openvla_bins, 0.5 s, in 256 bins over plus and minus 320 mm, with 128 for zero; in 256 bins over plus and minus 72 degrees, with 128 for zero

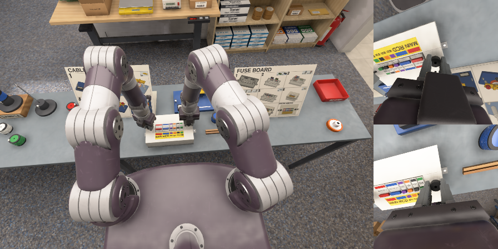R 11 -8 907, 0 46 89, 100 -5 3, 25. L -198 11 901, 0 46 89, -93 -33 17, 23. Base. Camera 906, 0 -46 -89

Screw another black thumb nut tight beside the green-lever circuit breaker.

128 128 128 128 128 128 0 129 129 129 128 129 128 2 128 128 128
